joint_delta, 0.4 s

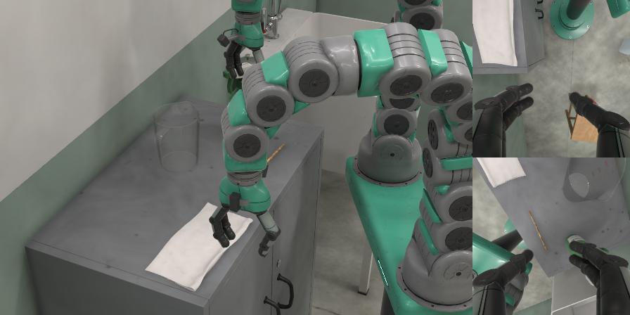R joints 14 -2 -8 24 17 30 39, 425 -235 242, 1 0 -100, 58 -81 1, 54, tips 0 -36 146, 12 35 146, -12 35 147. L joints -1 2 12 22 -24 29 -34, 484 321 200, 0 0 -100, -83 56 0, 54, tips 0 36 146, 12 -35 147, -12 -35 147. Camera 576 1290 1051, -7 -82 -56, -100 9 -1

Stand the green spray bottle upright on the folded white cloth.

R596510534481423513462501t500500500i500500500m500500500 L500500500500500500500501t500500500i500500500m500500500
